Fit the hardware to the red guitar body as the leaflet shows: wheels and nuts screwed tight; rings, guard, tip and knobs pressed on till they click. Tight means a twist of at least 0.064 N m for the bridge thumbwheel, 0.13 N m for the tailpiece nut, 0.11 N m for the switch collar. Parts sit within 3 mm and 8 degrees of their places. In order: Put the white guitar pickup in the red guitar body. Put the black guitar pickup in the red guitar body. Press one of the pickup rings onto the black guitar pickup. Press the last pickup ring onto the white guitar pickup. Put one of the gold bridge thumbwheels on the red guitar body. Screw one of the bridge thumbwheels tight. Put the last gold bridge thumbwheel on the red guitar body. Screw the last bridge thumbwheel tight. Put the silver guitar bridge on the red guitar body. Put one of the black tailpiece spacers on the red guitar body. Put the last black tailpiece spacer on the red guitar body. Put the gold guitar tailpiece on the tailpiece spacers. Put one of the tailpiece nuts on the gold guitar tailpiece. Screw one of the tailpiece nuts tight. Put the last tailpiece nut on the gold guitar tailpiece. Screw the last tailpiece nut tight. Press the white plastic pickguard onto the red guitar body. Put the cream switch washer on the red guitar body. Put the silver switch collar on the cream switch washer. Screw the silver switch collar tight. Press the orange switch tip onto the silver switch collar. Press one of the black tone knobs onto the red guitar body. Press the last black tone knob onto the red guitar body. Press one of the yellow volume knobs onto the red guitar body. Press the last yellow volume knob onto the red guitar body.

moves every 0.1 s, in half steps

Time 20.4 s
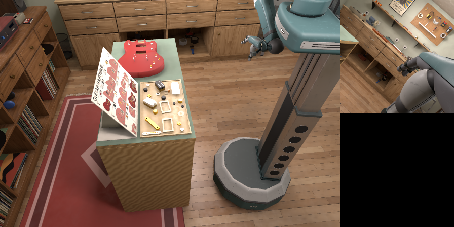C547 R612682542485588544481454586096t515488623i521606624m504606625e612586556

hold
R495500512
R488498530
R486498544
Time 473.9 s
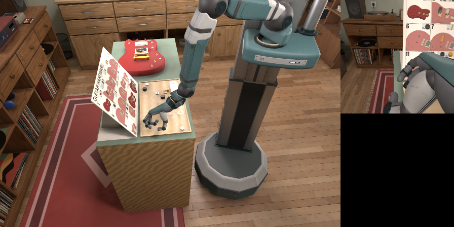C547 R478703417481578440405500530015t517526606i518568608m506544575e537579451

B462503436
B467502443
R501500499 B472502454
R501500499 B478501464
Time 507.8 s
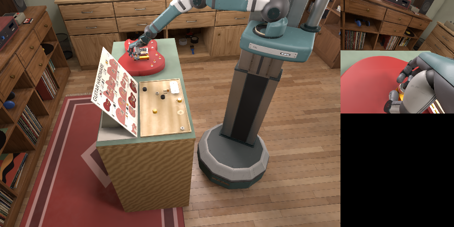C547 R439707568482596480427500568011t518529606i518565608m506544574e537604533

R518498513500504500500
R519502520
R529502519500504500500i500498499
R518498516500504500500i500497499
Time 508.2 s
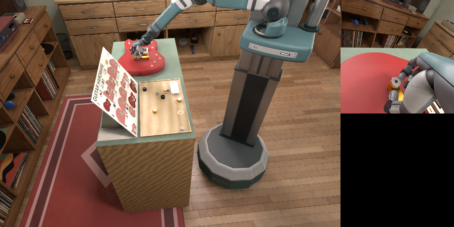C547 R443707571481596481428500570013t518529606i517569609m506544574e538600535

R501500517i500495498
R489500512i500496499
Ri500499500
Ri500501500
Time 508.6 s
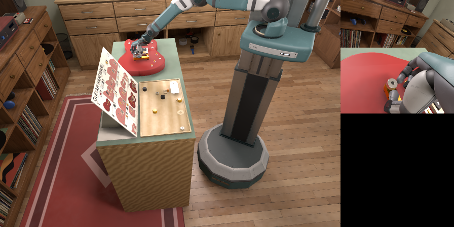C547 R443707573481596481429500571010t518529606i518564607m506544574e538602536

hold
R499500501i500501500
R492500509
R488500513
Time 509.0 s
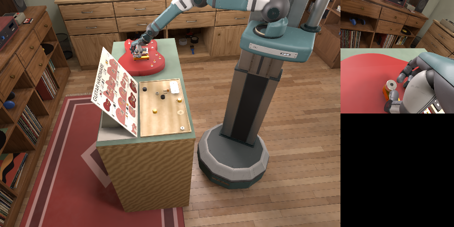C547 R442707574481596481429500571011t518529606i518565607m506544574e538603536

R490500499
R491500483500498500500
R479500481500496500500
R474500484
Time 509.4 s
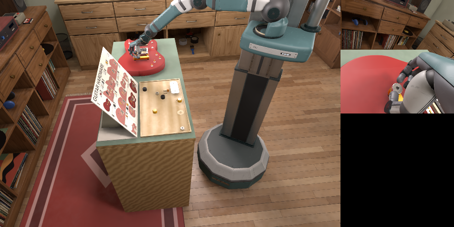C547 R439707571482596480428501569012t517528607i518565607m506544574e538606535

R495498479501498501500
R520500475500498500500t500501499
R525498491500500500500
R519498512500504500500
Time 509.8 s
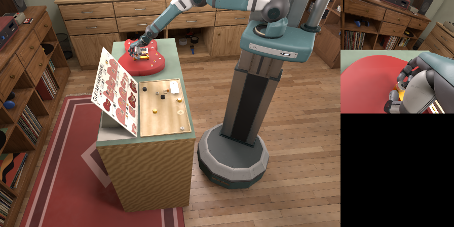C547 R441707568481596481427500569012t518529606i518568608m506544574e537602534

R523502519i500497499
R529502519500504500500
R508500524500504500500i500495499
R480500525
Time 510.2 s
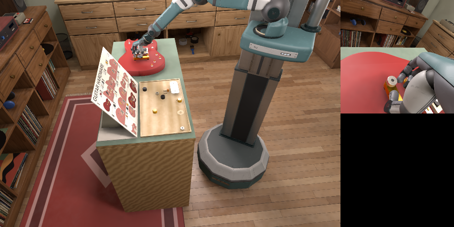C547 R443707573481596481429500571011t518529606i517565608m506544574e538601536

R473502508
R482502487500496500500i500501500
R481496480i500501500
R477498484500496500500
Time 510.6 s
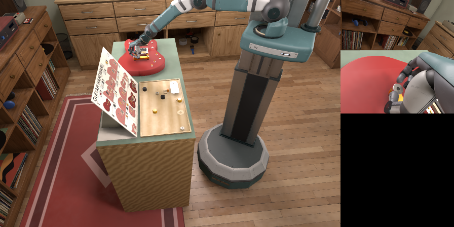C547 R439707571481596481428500569012t517528607i518565608m506544574e538606535

R495500479
R522502476500498500500
R527498492500500500500
R520498513500502500500
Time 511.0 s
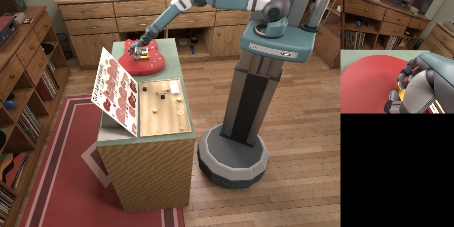C547 R441707568481596481427500569012t518529606i517567609m506544574e537602534

R522502520500504500500
R529500519500504500500i500496498
R508500524500504500500
R480498528i501495498
